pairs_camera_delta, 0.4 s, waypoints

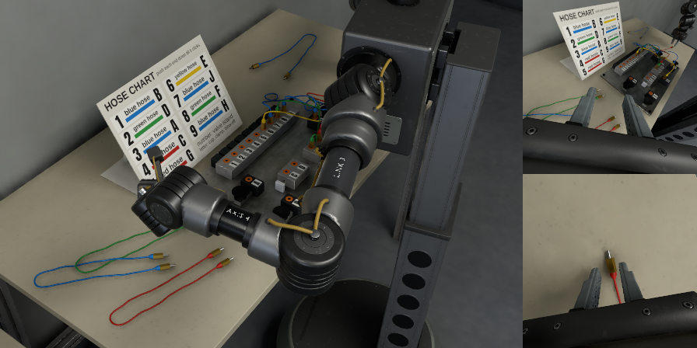R 390 -339 2166, 26 56 78, 61 54 -59, 28. L -174 18 1329, 1 -21 98, 100 2 0, 40. Base. Camera 1232, 1 -74 -67

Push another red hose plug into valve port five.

R: position x=+5 y=+17 z=+20 rotation rx=+0.0 ry=-0.4 rz=-0.3 | L: position x=+0 y=+0 z=+0 | base forward=+0 left=+0 turn_left=+0.0
